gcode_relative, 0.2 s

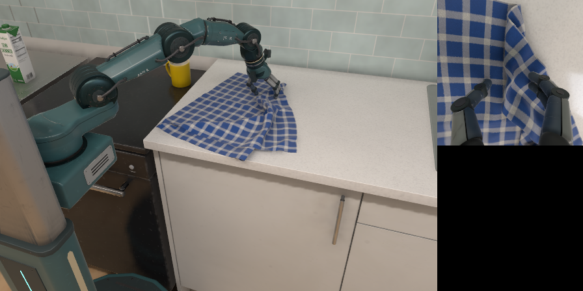R 612 -379 88, 30 -20 -93, -16 -97 16, 57, tips 0 -36 123, 10 34 123, -10 36 123. Camera -503 -665 699, 75 31 -58, 36 -93 -4

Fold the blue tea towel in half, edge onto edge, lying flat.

G91 G1 X0.0 Y0.0 Z0.0 A0.0 B0.0 C0.0 S60.5
